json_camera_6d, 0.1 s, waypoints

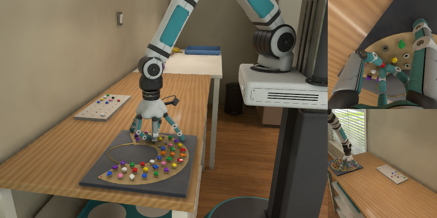R -40 103 960, 1 94 34, -38 32 -86, 11, tips 0 -14 132, 98 -32 140, 8 11 132, -8 11 132, -99 -32 140. Base. Camera 444, -1 -94 -34
{"arm": {"position": [-0.040, 0.103, 0.960], "rotation": [0.923, 0.122, -0.365, -0.385, 0.323, -0.865], "gripper": 0.011, "thumb": [0.000, -0.014, 0.132], "index": [0.098, -0.032, 0.140], "middle": [0.008, 0.011, 0.132], "ring": [-0.008, 0.011, 0.132], "little": [-0.099, -0.032, 0.140]}, "base": [0.000, 0.000, 0.000]}

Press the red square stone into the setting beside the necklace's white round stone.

{"arm": {"position": [-0.041, 0.093, 0.956], "rotation": [0.929, 0.115, -0.352, -0.370, 0.320, -0.872], "gripper": 0.007, "thumb": [0.000, -0.011, 0.131], "index": [0.101, -0.032, 0.139], "middle": [0.007, 0.010, 0.131], "ring": [-0.007, 0.010, 0.131], "little": [-0.100, -0.033, 0.139]}, "base": [0.000, 0.000, 0.000]}
